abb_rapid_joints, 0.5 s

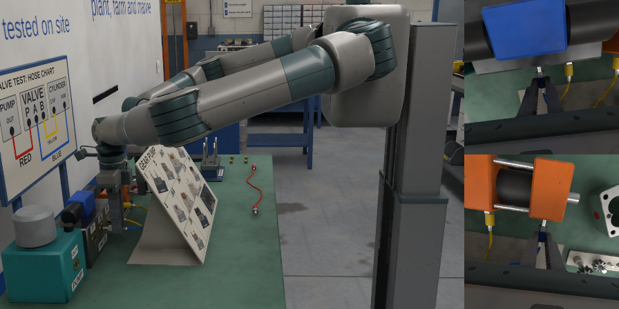R joints 74 22 -93 78 -103 78 57, 673 -109 68, 0 0 -100, 0 -100 0, 15. L joints 75 27 -95 79 79 -76 -126, 675 161 68, 0 0 -100, 0 -100 0, 15. Torso joints 803. Base. Camera 307 1303 607, 6 -96 -29, -100 -5 -2
T_ROB_R: MoveAbsJ [74.0,22.0,-92.7,77.6,-102.9,78.1,57.1], vmax, fine, tool0;
T_ROB_R: g_MoveTo 15.2;
T_ROB_L: MoveAbsJ [75.3,27.1,-94.8,79.3,78.7,-76.5,-125.8], vmax, fine, tool0;
T_ROB_L: g_MoveTo 15.2;
Set_torso [803.3];
Set_base [0.0,0.0,0.0];

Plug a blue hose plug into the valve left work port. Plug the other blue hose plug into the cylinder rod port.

T_ROB_R: g_MoveTo 0.1;
T_ROB_L: MoveAbsJ [75.4,26.5,-94.6,77.8,78.9,-76.5,-126.8], vmax, fine, tool0;
T_ROB_L: g_MoveTo 0.2;
